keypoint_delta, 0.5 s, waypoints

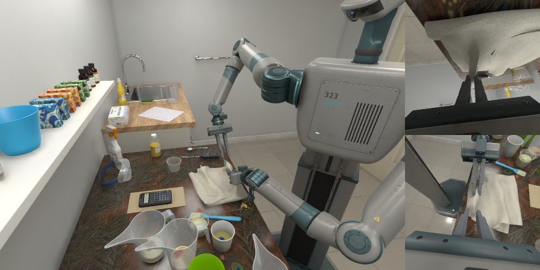R 120 619 946, 20 83 -52, -96 6 -28, 22. L 142 659 852, -29 49 83, -95 0 -33, 11. Camera 1508, 0 46 89, 100 0 0

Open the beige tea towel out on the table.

R494492527508490488492490485 L500500500505500502495500498
